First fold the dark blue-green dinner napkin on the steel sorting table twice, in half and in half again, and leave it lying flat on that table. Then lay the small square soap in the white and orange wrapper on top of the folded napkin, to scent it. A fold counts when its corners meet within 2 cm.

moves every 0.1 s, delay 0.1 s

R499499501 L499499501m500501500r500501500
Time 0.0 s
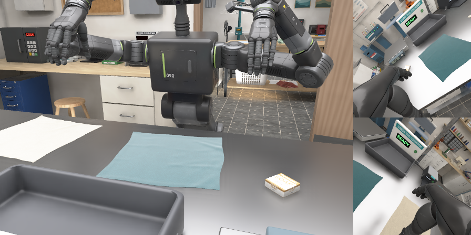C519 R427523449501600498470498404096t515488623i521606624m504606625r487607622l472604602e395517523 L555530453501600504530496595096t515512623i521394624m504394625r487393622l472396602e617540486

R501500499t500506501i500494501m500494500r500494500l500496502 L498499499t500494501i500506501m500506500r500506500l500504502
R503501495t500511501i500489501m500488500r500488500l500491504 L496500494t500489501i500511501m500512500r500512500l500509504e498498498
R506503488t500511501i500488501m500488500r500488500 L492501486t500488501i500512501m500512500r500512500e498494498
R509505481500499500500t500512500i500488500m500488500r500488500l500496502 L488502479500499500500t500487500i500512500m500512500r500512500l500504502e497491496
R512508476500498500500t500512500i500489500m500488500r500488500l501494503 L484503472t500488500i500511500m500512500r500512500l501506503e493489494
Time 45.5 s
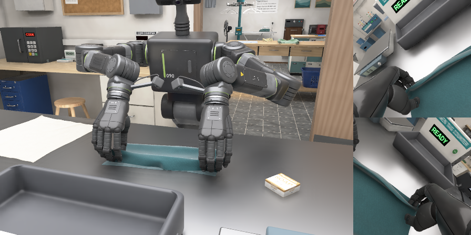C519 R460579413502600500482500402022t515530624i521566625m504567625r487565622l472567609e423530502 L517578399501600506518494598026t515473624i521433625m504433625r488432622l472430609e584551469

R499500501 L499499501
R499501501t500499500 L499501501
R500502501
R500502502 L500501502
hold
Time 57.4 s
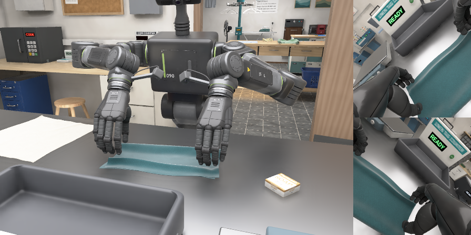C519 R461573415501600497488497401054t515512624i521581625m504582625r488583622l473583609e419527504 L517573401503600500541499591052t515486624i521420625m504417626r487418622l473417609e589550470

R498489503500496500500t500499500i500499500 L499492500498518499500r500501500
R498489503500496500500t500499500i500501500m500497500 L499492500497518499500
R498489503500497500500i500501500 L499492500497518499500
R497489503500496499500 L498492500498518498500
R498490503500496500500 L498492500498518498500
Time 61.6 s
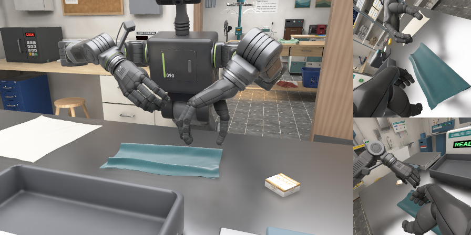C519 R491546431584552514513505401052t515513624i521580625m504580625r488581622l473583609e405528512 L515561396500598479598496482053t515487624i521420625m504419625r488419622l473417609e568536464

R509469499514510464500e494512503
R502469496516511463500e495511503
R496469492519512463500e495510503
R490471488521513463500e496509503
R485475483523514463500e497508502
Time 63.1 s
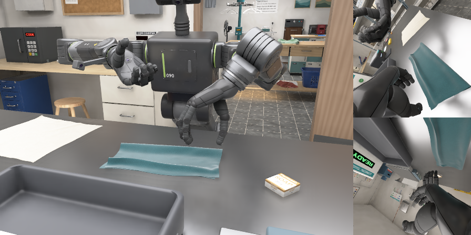C519 R476518406526452416545583467052t515513624i521580625m504580625r488581622l473583609e403526514 L515561396500598479598496482053t515487624i521420625m504419625r488419622l473417609e568536464

R487518495535519467500
R486521497536521466500
R486524501537522466500e515502490
R488526506536522468500e515509489
R491527510534520471500e514514489
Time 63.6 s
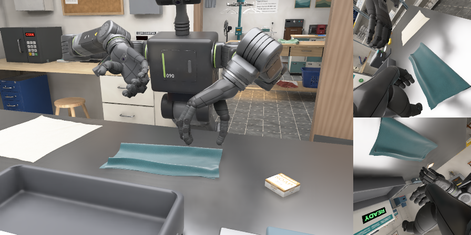C519 R466532402477521405584553491052t515513624i521580625m504580625r488581622l473583609e410523509 L515561396500598479598496482053t515487624i521420625m504419625r488419622l473417609e568536464

R493527513533518473500e514517489
R496525515530515476500e513517491
R500523518529513478500e513517492
R501522521528510480500e512516493
R503519521526508482500e511515494
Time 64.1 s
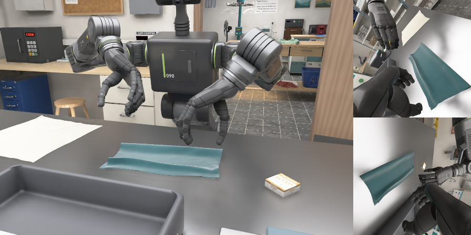C519 R464548410477577440597519488052t515513624i521580625m504580625r488581622l473583609e416532505 L515561396500598479598496482053t515487624i521420625m504419625r488419622l473417609e568537464

R504515520523507484500e510513495
R505513519521505487500e510512495
R504509518518503489500e509509496
R504507515514502491500e507508497
R502504513511502493500e506506498
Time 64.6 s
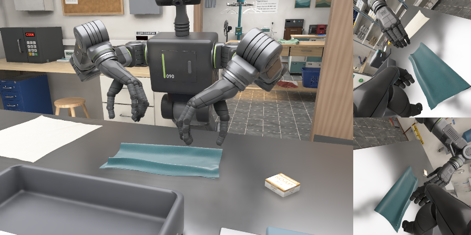C519 R466556419493595471599503484052t515513624i521580625m504580625r488581622l473583609e420537503 L515561395500598479598496482053t515487624i521420625m504419625r488419622l473417609e568537464

R501503510508501495500
R501501506505501497500
hold
hold
hold
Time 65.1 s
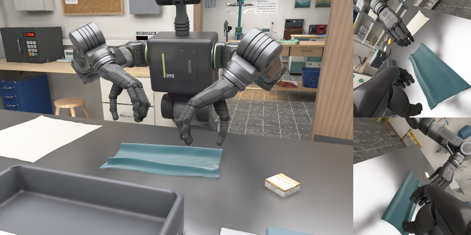C519 R467558422498598481598498482052t515513624i521580625m504580625r488581622l473583609e421539503 L515561395500598479598496482053t515487624i521420625m504419625r488419622l473417609e568537464

R505499501 L494498502
R511499500 L488498502
R518501499 L480499502
R522503497 L475501502
R524506497 L472503502
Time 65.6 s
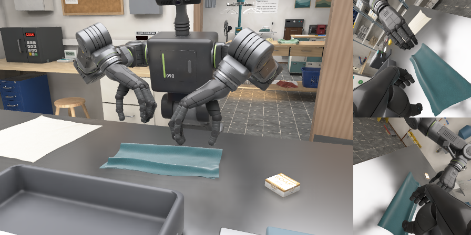C519 R472558421498598481598498482052t515513624i521580625m504580625r488581622l473583609e423539502 L509561395500598479598496482053t515487624i521420625m504419625r488419622l473417609e565536463

R523507497 L473504502
R520508497 L476504502
R519509498 L477505503
R517512499 L478508505
R516515499 L479511505
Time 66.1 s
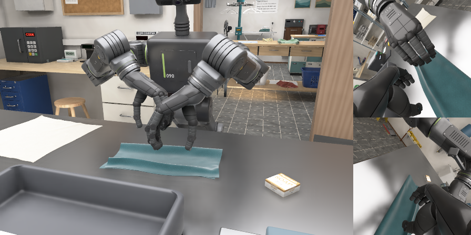C519 R485564419498598481598498482052t515513624i521580625m504580625r488581622l473583609e432540499 L495565396500598479598496482053t515487624i521420625m504419625r488419622l473417609e553535463

R514518498 L481515505
R513519498e509504498 L482517505
R509517498e505501499 L487516505
R506512499e503500499 L491512505
R503506501 L496506504
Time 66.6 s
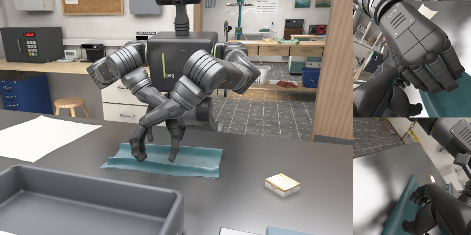C519 R490573417498598481598498482052t515513624i521580625m504580625r488581622l473583609e436543498 L487573397501598479598496482053t515487624i521420625m504419625r488419622l473417609e549540464

hold
L500498502
hold
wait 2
R499503501 L500503502
R499507502e500501500 L500507502
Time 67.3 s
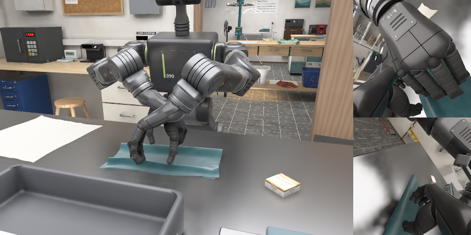C519 R491574417498598481598498482052t515513624i521580625m504580625r488581622l473583609e435543498 L487574397500598479598496482053t515487624i521420625m504419625r488419622l473417609e549541464

R499510502e499501501 L500509502
R499509501e499500500 L500507502
R499507502 L500506503
R499504502 L500505502
R500501502
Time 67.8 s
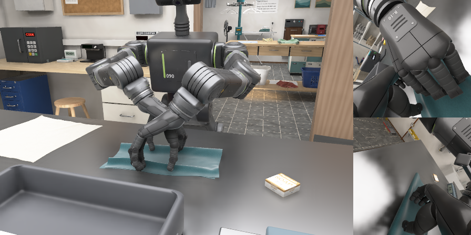C519 R491579417498598481598498482052t515513624i521580625m504580625r488581622l473583609e434544499 L487578397500598479598496482053t515487624i521420625m504419625r488419622l473417609e549543464

hold
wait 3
R499500501 L499499502
R499501501 L499501502i500499500
R499502501 L500502502
R499503500 L500503501
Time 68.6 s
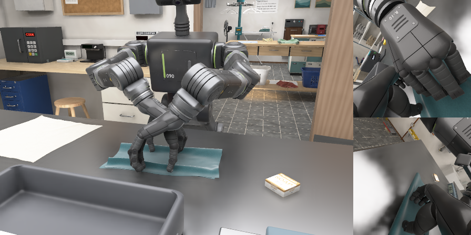C519 R491579417498598481598498482052t515513624i521580625m504580625r488581622l473583609e434544499 L487579397500598479598496482052t515487624i521420625m504419625r488419622l473417609e549543464

R499504500 L500504501
Li500499501
Ri500501501
R499503500 L501504500i501498501
hold
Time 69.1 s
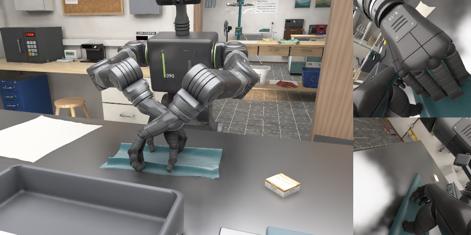C519 R491579417499598480598497482052t515513624i521579625m504580625r488581622l473583609e435545499 L486579398499598479598497482052t515487624i520421625m504419625r488419622l473417609e548543464

Ri500502500 Li501497500
hold
Ri501503500
Li501497501
hold
Ri500503501 Li501496501
R499503501500500501500
R499504501500500500500 L500504501500500500500
R499504500500500499500 L500504501500500501500
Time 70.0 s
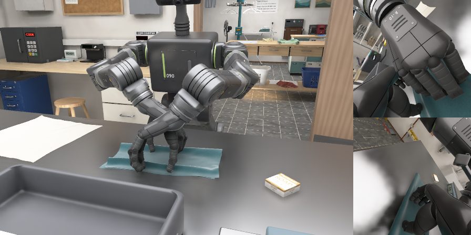C519 R491579417500598480598496482052t515513624i521579626m504580625r488581622l473583609e434545499 L487579397498598479598498482052t515487624i521420626m504419625r488419622l473417609e548543464

R499504500500500499500 Li501496500
R499503501 Lt500499500
hold
L500504501500500500500
hold
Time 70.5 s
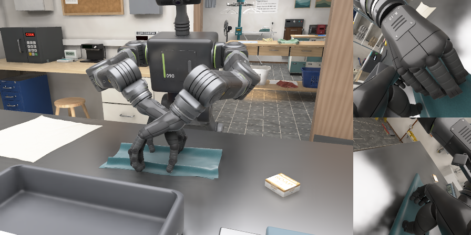C519 R491579417501598480598496482053t514513624i521581626m504580625r488581622l473583609e434545499 L487579397498598479598499482053t515487624i521419626m504419625r488419622l473417609e549544464

Li500497499
Rt501500500
Ri501500499 Lt500500501
Li500500501
R499504500 Li499502501
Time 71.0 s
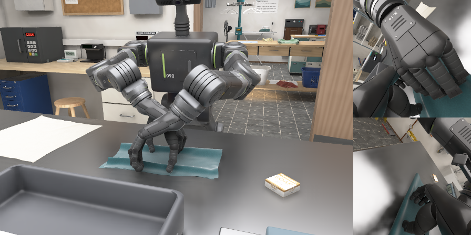C519 R491579417501598480598496482052t514514624i522581625m504580625r488581622l473583609e434545499 L486579398498598479598498482054t515487625i522417625m504419625r488419622l473417609e549544464

Rt501499501i500499500 L501505500500500499500i499503500
Ri499499500 Lt500497500i500502500m500501500r500504500l500505500
Rt501499501 L501504500t501492499i500503500m500502500
L501504500t501490499i500504500m500503500r500504500
Rt502499500 Lt501493499r500503500l500502500
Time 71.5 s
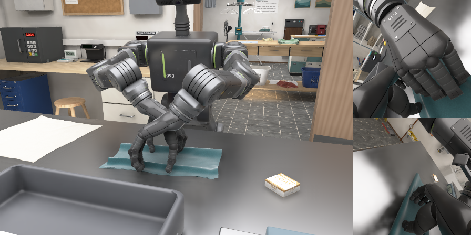C519 R491579417500598480598496482052t515514625i521581625m504580625r488581622l473583609e434545499 L486579397499598479598498482046t515481624i521419625m504421625r488423622l472421609e549543464

R499504501 Li500504500m500503500r500504500l500504500
Lt500499500
Lr500503500l500503500
Lt500501500m500501500l500502500
Lr500502500
Rt501502500i500497500m500498500r500497500l500497500 Lt500499500i500503500m500501500l500501500
Rt501505500i500495500m500495500r500495500l500495500 L501505500t500495500i500505500m500502500
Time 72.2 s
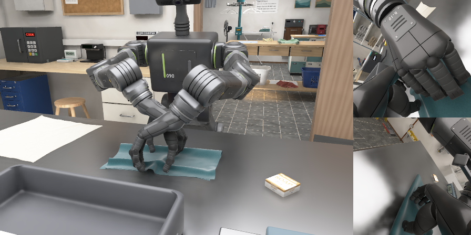C519 R491579417500598480598496482052t515513624i521580625m504580625r488581622l473583609e434545499 L486579397498598479598498482042t515479624i520421625m504425625r488429622l472426609e549544464

R499504501500500500500t500505500r500495500l500495500 Lt501491499i500507500m500503500
Ri500495500m500495500r500495500l500495500 Lt501491498i500507499m500503499r500501500l500501500
R500504500t501505500m500496500r500494500l500495500 Lt501492498i501507499m500504499r500502500l500503500
Rm500496500r500494500l500495500 Lt500495499i501506499r500503500l500503500
Rt501505500i500496500m500496500r500494500l500495500
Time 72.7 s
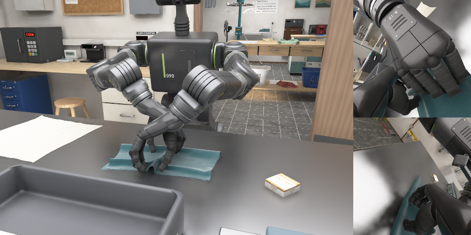C519 R491579417500598480598496482042t514517624i521575625m504573625r488572622l473574609e434545499 L486579397498598479598498482026t516469622i520428624m504430624r488431622l472429609e548544464

Rt501505500i500496500m500496500r500494500l500495500 Li500504500m500502500r500502500l500502500
Rt501505500m500496500r500494500l500495500 Lt500498500m500502500r500502500l500502500
R498505501t501505500i500496500m500496500r500494500l500495500 L502505501i500503500m500502500l500502500
Rt501505500i500495500m500496500r500494500l500495500 Lt500498500i500503500m500502500r500502500l500502500
Rt502506500m500496500r500494500l500495500 Lt500498500m500502500
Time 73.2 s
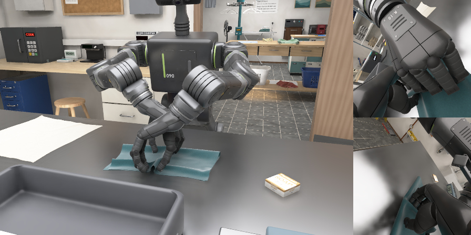C519 R491579417501598480598496482034t513522624i520574625m504566625r488562622l473566609e434545499 L486579397498598479598498482019t516466622i520432624m504433624r488434622l472432609e549544464

Rt502506500i501495500m500496500r500494500l500495500 Li500503500r500502500l500502500
Rt501506500i501495500m500496500r500494499l500495500 L502506500t500498500m500502500r500502500
R499504501t501506500i500494500m500495500r500494499l500495500 Li501503500l501502500
Rt501506500m500495500r500494500l500495500 L503505500t500498500m500502500r500501500
R498505501t501506500i500493500m500495500l500495500 Li500503500r500502500l500502500
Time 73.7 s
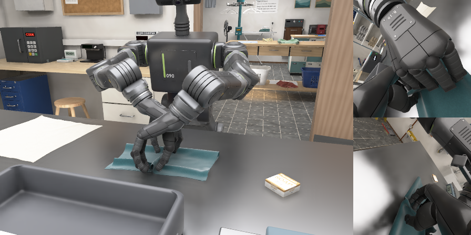C519 R491579417501598480598495482022t514529625i521571626m504560625r488554621l472559609e434545499 L486579397498598479598499482014t516464622i520434624m504435624r488437622l472434609e548544464

Rt500506500i501493499m500495500r500495500l500495500 Lm500502500
Rt500506500i501492499m500495500l500495500 Lt500498500i500502501l500502500
Rt500506500i500492499m500495500l500495500 Lr500501500
Rt500506500i500494500m500494500 L502506500i501502500m500501500r500502500l500502500
Rt500507500i500495500m500494500 L502506500t500498500i501503500m500502500r500502500l500502500
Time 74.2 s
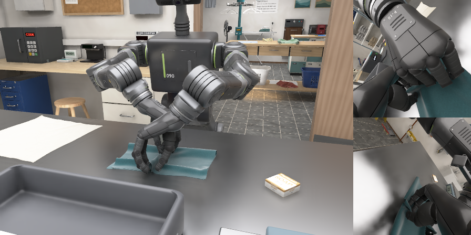C519 R491579417501598480598495482008t515536625i521564626m504554626r488547622l472551609e434545499 L486579397498598479598498482009t516461622i520437624m504437624r488439622l472437609e549544464

Rt501508499i500494500m501494499 Lr500502500
Rt501508499i500493499 Lt500498499i500502500m500502500l500501500
Rt501505499i500492499 Lt500498499i500502500m500502500r500502500l500502500
Rt500504498i500491499m500497498
Ri500492499
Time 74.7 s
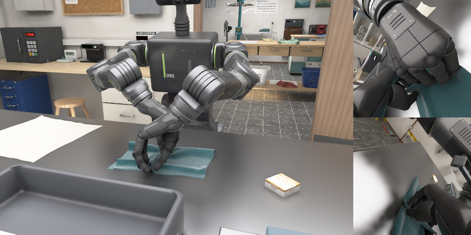C519 R491579417501598480598495482000t515540626i521558626m504550627r488547622l472549609e434545499 L486579397498598479598498482003t516458621i521441623m505441624r488442622l472440609e548544464

Ri500491499
Rt500503499i500491498 Lm500501500
Rt500504499i500495499
Rt501509498i500494498m500497499 Lt500499500r500501500
Rt501514496i499492497m500495498 Ll500501500
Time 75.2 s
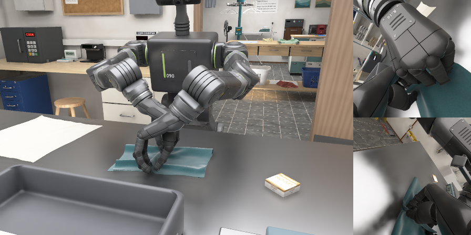C519 R491579417501598480598495482000t515539625i521553626m504549626r488547622l472549609e434545499 L486579397498598479598498482002t516458621i521442623m505442624r488443622l472441609e548544464

R498505501t502520493i499489496m501494497 Lt500494498i500503499m500502499
R498504501t502524490i499486494m501492496 L502504501t501490496i500505499m500503499
R498503501 L502503501
R498503502 Li500506499
R498502502 L502503501t501490496m500502499r500501500
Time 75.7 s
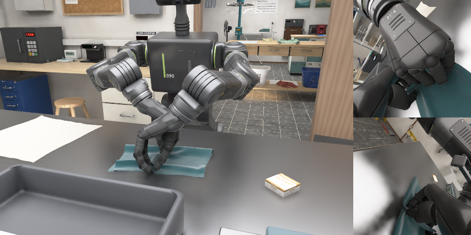C519 R491579417501598480598496482000t515541625i523553626m503548626r488547622l472549609e434545499 L486579397498598479598498482000t516457621i521442624m505443624r488443622l472442609e549544464

Ll500501500
R499502502 L502502501i500507498m500503499
Lr500501500
hold
Lt501489496l500501500
L501502502
hold
Li499508498m500502500r500501500
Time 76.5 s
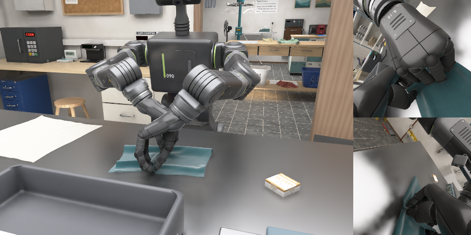C519 R491579417500598480598496482000t515542625i523554626m503548626r488547622l472549609e434545499 L487579397498598479598498482000t516455621i521442624m504445623r488445622l472443609e549544464

hold
Ll500501500
R499501502 Lt501489496i500509497m500502499r500501500
R499500502 L500501501
R499498502 L500498501l501501500
R499495501 L500496501t501488495m500503499r500501500
R500491501t502519492i497487495m502494497 L500493502t500491496i499508497m500502499
R500489502t501513495i497490497m501496498 L500489502t500497499i499505498m500501500
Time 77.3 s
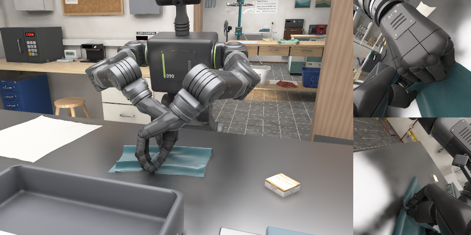C519 R490578417500598480598496482000t515542625i523554626m503548626r488547622l472549609e434544499 L487578397499598479598497482000t516455622i521442625m504446624r488447622l473445609e549543464

R500488503t501511496i498492497m501497498 L501487502t500499500i499504499m500500501
R499489502 L500487502
R499489501m501496498 L500489502l500501500
R500489501 L500489502t500497499i500505499r500501500
R500490501 L500490502
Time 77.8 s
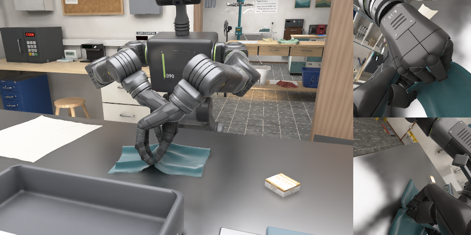C519 R490572417500598480598496482000t515540625i522552626m504548625r488547622l472549609e434541499 L487572397499598479598497482000t516457623i521442625m504446625r488447622l473446609e549540464

hold
R499498502 L500498503m500501499
Lt500496499
hold
hold
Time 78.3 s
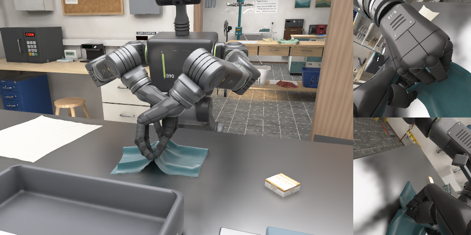C519 R491571417500598480598496482000t515540625i522552626m504547626r488547622l472549609e434541499 L487571397499598479598497482000t516457623i521442625m504446624r488448622l473446609e549539464

L500499502m500501500l500501500
Lr500501500
R499502501 L500502502
R499505502500500498500 L500505502
R500508502 L500508502
R499509501499500497500 L499509502
R499509501499500497500 L499510502
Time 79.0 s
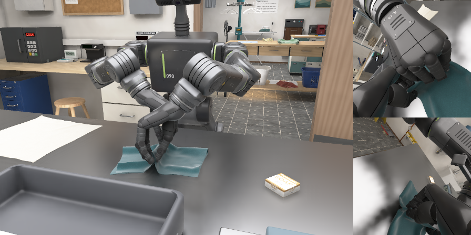C519 R491574417503598480598494482000t515540625i522552626m504547626r488547622l472549609e433543499 L487574397499598479598497482000t516457623i521442625m504446624r488449622l473447609e549541464

R499509502499500497500 L500510502
R500507502499500498500 L500508502
R500505502499500498500 L500506502
R499503501 L500503502
R499500501500500499500
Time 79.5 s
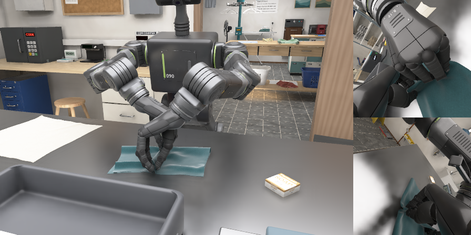C519 R491578417506598479598490482000t515540625i522552626m504547626r488547622l472549609e432547500 L487578397499598479598497482000t516457623i521442625m504446624r488449622l473447609e549544464

hold
R500499502
hold
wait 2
L500499503
hold
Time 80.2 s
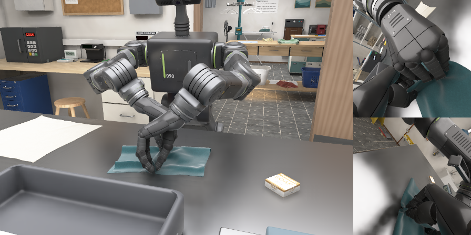C519 R490578417507598479598489482000t515540625i522552626m504547626r488547622l472549609e432547500 L487578397499598479598497482000t516457623i521442625m504446624r488449622l473447609e550544464

hold
hold
Rt500496499
hold
Rt500495500
Rt499492500
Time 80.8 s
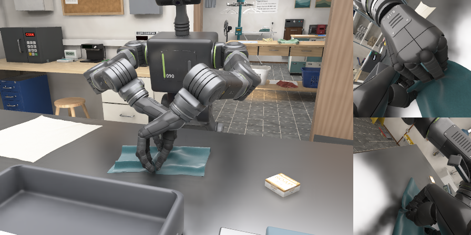C519 R490578417507598479598489482000t514534625i521547624m504544624r488547622l472549609e432547500 L487578397499598479598497482000t516457623i521442625m504446624r488449622l473447609e550544464

Rt499491500
Rt499491500
Rt499493500
Ri500503501
hold
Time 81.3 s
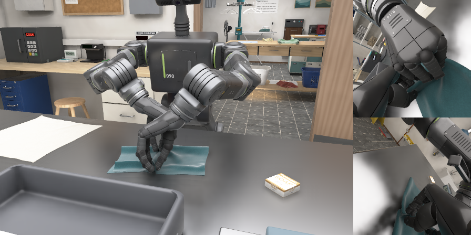C519 R490578417507598479598489482007t513522625i520542622m504544624r488547622l472549609e432547500 L487578397499598479598497482000t516457623i521442625m504446624r488449622l473447609e550544464

hold
R498496502500500502500t503512499i501519503m500518502r500513500l499515501
R496494502501500503500t503507499i501524503m499525504r499518500l499521501
R495494502501500504500m500518501r500515500l501515499
R494497503501500503500r500508500l501506499
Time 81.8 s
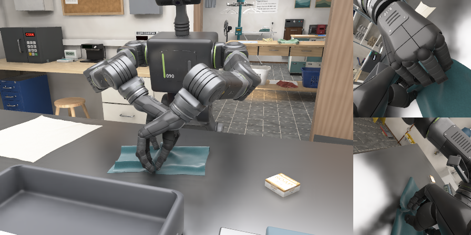C519 R489576417504598480598492482019t515528624i521560625m504564627r487561622l471566610e432546500 L487578397499598479598497482000t516457623i521442625m504446624r488449622l473447609e550544464

R496499503500500502500
Ri500501500
Rr500501500
hold
R499498501
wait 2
R501501501
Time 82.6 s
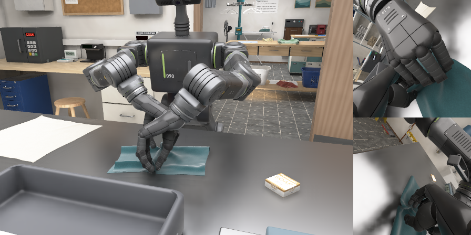C519 R488576418502598480598495482024t516527624i521566625m504566625r487566622l472568609e432545500 L487578397499598479598497482000t516457623i521442625m504446624r488449622l473447609e550544464

R502504501
R502505501
R501505501
R500503501
R499502502
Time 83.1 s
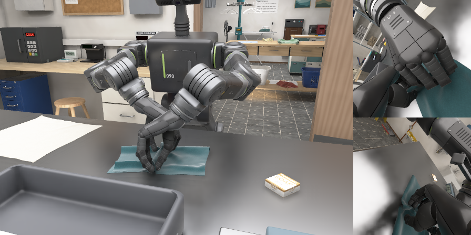C519 R489579417501598480598495482024t516527624i521566625m504566625r487566622l472568609e432546500 L487578397499598479598497482000t516457623i521442625m504446624r488449622l473447609e550544464

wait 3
R500500501
R500501501
R500502501t499501500
hold
R499503500
Rt500500501
Ri500501501
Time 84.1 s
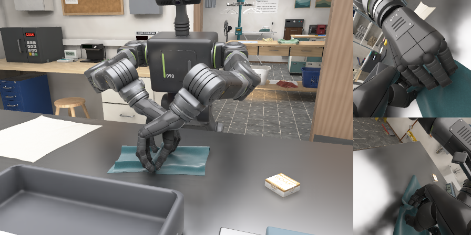C519 R489579417502598480598495482023t515528624i521565625m504566625r487566622l472568610e433547500 L487578398499598479598497482000t516457623i521442625m504446624r488449622l473447609e550544464

hold
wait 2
R499503501t500504500i500496500m500497500r500497500l500496500
Rt500506500i500494500m500495500r500495500l500494500
R500502501t500507500i500493500m500495500r500495500l500494500
Rt501506500i500493500m500495500r500495500l500494500
